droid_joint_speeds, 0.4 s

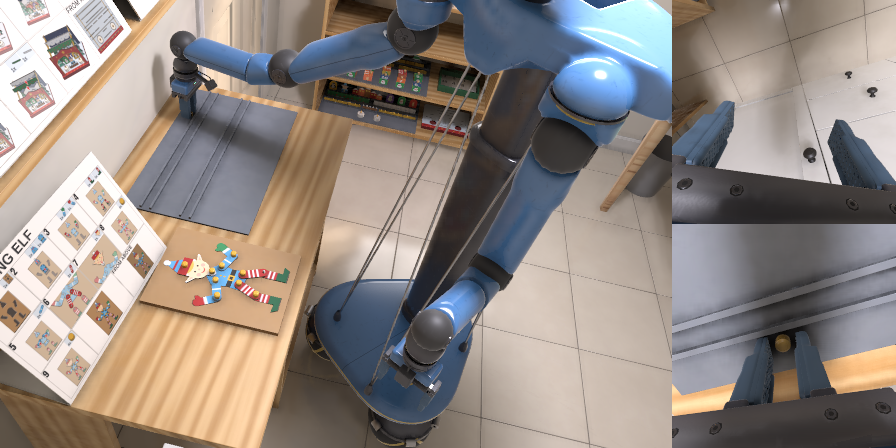R joints 60 48 40 0 -88 -7, 385 -743 20, 0 0 -100, 80 60 0, 25. L joints 15 -1 117 0 -114 0, 407 303 28, 3 1 -100, -26 97 0, 94. Torso joints 654. Base. Camera 964 578 1120, -47 -49 -74, -80 58 13

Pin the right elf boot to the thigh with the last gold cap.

[0.00, 0.00, 0.00, 0.00, 0.00, 0.00, 1.00, 0.00, 0.00, 0.00, 0.00, 0.00, 0.00, 0.00, 0.000, 0.000, 0.000, 0.000]
